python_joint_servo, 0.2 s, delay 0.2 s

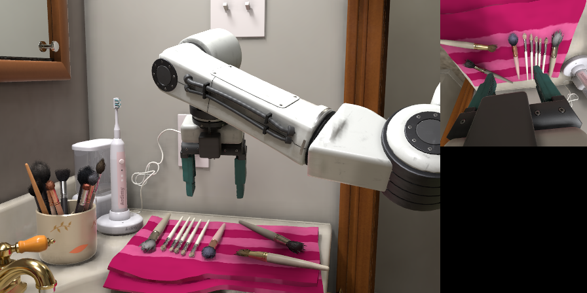R joints -99 52 62 90 -64 -103 -120, 660 372 128, 24 -18 -95, 62 79 1, 73. Torso joints 443. Camera -27 770 322, 85 -50 -15, -51 -86 0
arm.servo_j([-1.727, 0.902, 1.086, 1.576, -1.121, -1.803, -2.092])
arm.gripper.move(0.073)
torso.move(0.443)

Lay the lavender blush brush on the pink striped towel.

arm.servo_j([-1.738, 0.966, 1.113, 1.577, -1.194, -1.799, -2.124])
arm.gripper.move(0.094)
